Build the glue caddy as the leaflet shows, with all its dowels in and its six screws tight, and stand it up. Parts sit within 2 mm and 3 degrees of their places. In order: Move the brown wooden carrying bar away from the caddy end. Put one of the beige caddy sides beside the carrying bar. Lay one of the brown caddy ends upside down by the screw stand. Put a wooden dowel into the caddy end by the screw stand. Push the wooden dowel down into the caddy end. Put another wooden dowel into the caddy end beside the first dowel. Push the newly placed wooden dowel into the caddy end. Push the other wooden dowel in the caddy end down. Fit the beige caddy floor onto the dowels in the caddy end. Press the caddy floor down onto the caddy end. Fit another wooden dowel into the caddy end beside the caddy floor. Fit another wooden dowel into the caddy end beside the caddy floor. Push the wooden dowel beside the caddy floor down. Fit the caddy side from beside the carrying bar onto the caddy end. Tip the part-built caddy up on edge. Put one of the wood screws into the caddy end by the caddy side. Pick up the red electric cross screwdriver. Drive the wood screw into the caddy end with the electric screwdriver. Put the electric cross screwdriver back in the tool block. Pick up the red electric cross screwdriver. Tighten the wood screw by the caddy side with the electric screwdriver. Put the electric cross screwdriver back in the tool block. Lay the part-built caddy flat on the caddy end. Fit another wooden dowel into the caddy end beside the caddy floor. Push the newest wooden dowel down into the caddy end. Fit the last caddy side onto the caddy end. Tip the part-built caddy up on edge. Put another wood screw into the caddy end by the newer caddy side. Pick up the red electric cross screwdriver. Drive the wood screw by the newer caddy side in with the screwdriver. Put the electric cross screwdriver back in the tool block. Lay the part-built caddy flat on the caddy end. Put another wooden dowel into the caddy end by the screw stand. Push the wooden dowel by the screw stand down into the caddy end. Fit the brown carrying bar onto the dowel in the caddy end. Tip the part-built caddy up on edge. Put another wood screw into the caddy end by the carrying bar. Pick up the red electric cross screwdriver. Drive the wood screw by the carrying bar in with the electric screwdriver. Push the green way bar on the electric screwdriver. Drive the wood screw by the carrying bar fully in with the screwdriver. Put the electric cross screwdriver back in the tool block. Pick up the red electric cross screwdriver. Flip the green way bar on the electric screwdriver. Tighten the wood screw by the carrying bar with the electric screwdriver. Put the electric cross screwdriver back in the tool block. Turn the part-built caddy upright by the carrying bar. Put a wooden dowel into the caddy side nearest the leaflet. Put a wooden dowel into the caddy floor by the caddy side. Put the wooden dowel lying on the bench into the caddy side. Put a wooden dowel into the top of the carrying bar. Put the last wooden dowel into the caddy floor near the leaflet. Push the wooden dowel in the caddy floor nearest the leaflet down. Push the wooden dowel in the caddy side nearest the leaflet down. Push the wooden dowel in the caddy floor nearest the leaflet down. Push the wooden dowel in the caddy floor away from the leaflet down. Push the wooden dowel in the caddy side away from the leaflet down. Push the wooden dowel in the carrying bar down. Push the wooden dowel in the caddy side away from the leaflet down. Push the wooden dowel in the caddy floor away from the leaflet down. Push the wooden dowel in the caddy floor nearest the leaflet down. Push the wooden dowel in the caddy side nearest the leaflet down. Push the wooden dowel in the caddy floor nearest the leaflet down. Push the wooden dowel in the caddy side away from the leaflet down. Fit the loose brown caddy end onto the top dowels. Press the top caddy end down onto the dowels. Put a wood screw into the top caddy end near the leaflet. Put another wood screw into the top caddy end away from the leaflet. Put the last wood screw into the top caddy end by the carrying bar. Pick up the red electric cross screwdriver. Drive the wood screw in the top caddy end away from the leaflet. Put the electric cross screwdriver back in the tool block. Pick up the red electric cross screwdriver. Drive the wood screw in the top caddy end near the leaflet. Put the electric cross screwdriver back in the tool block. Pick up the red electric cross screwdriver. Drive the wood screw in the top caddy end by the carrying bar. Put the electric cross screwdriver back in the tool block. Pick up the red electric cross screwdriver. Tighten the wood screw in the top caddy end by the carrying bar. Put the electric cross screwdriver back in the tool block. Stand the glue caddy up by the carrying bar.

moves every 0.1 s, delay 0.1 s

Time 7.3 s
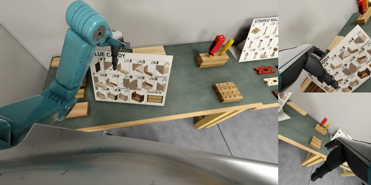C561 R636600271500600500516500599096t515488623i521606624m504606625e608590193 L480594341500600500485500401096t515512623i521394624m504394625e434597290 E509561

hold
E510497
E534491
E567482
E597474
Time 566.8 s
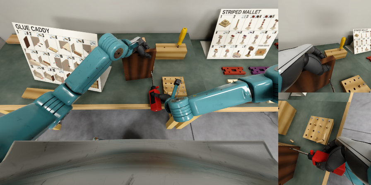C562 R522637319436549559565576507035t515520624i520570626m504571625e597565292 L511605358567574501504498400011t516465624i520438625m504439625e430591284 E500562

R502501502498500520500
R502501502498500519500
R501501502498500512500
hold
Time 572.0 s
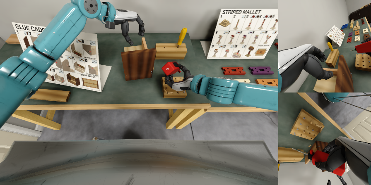C562 R540605335489518598436574479035t516520624i520570625m505571625e622561267 L496586364531595497431520431047t515484624i521422626m504422625e419568299 E500562

R502490509497509509500 L499498500502503501500
R503490510497509509500
R503492509496509509500
R502491509497509509500
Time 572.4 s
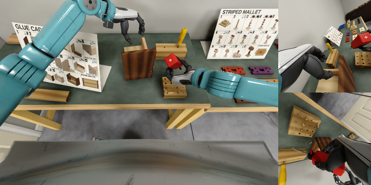C562 R541602340500523597424563485035t516520624i520570625m505571625e621561268 L496585364529596499428521434047t515484624i521422626m504422625e419568299 E500562

R501491509497509509500
R501491509497509509500 L500500500
R500491509496509509500
R500491509496510508500
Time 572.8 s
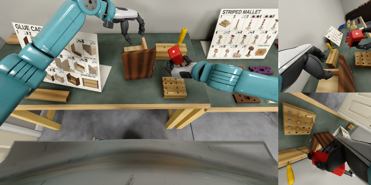C562 R542599343509529595415551493035t516520624i520570625m505571625e620562270 L496585364529596499428521434047t515484624i521422626m504422625e419568299 E500562

R501491509497510508500
R501492509497509509500
R501493509497509509500
R501492510497509509500
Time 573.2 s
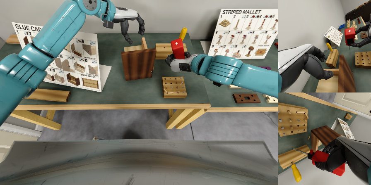C562 R543596347518536591408540503035t516520624i520570625m505571625e618564272 L496585364529596499428521434047t515484624i521422626m504422625e419567299 E500562

R500492510496509509500
R500492511496509509500t501534489m501488496
R500491511497509509500
R501491510497509508500
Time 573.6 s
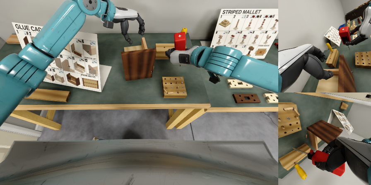C562 R543593351525543587405529512035t515520624i520570625m505571625e616564274 L496585364529596499428521434047t515484624i521422626m504422625e419567299 E500562

R502491510497509508500
R501491510497509509500
R500491510496509509500
R501491509496509509500
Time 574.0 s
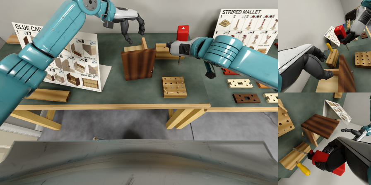C562 R544590356530552580405516526035t515520624i520570625m505571625e613565277 L496585364529596499428521434047t515484624i521422626m504422625e419568299 E500562

R501491509497509509500
R502491509497510508500
R502492509497509508500
R501493508497507507500
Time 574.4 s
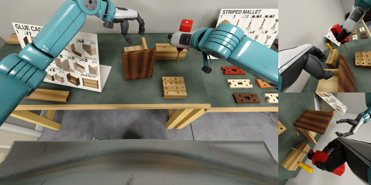C562 R545587360534561572408506538035t515520624i520570625m505571625e611566280 L496585364529596499428521434047t515484624i521422626m504422625e419568299 E500562

R500495507498506506500
R500495505499505504500
R500497502499503502500
hold
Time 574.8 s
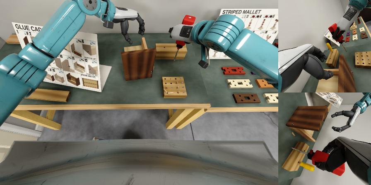C562 R545585362535566567411500546035t515520624i520570625m505571625e609566282 L496585364529596499428521434047t515484624i521422626m504422625e419568299 E500562

hold
R500499500
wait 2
R499499499 L499500499
R498499498 L498500498 B502499499
